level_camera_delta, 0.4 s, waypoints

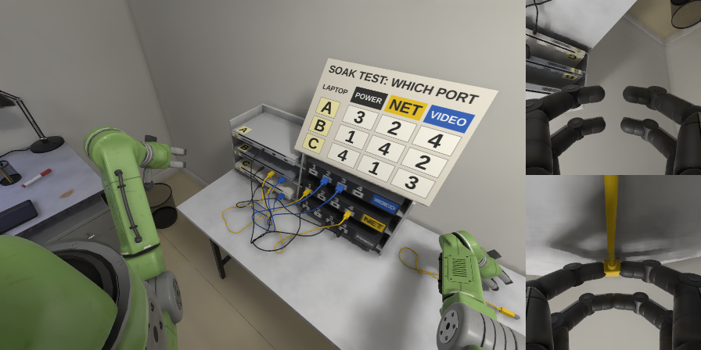R 727 711 341, 79 61 3, -4 0 100, 9, tips 18 -13 130, 18 12 130, -18 5 129, -18 -5 129. L -278 425 556, 7 66 74, -100 0 9, 16, tips 19 16 131, 18 -16 131, -18 -16 131, -18 16 131. Base. Head 25 41. Camera 1534, 0 66 75, 100 0 0

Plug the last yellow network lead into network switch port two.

R499482499500500500491t500506496i500490495m500493497r500507496 L499500499500500500499t500500500i500500500m500500500r500499500 B500500500 E499500
